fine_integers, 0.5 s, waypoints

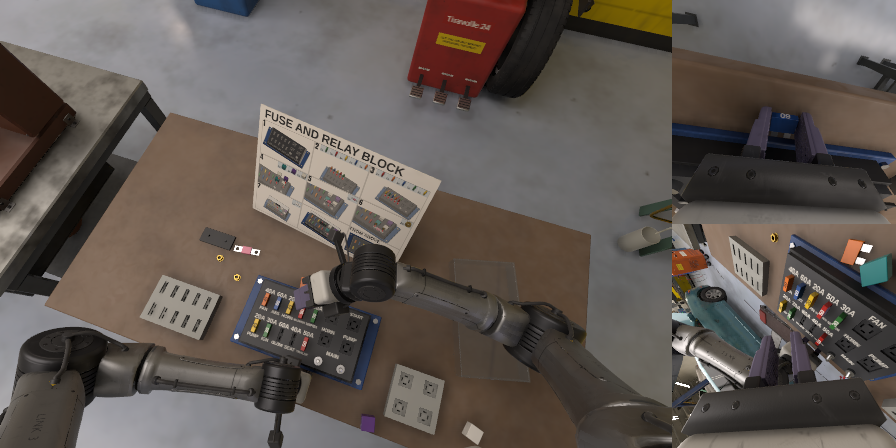R 315 29 1023, 0 71 -71, 0 -71 -71, 19. L 172 102 853, 0 0 -100, 48 87 0, 32. Base. Head -11 69. Camera 215 -11 1660, 36 -7 -93, -20 -98 0
31497,2902,102278,-23581,4,3,1877,17228,10209,85294,7854,30410,-40,3192,0,0,0,-1967,11995

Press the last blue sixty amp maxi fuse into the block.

31474,2927,102254,-23581,4,3,1877,16409,10676,85495,7851,30409,-41,0,-5,3,0,-1983,11990
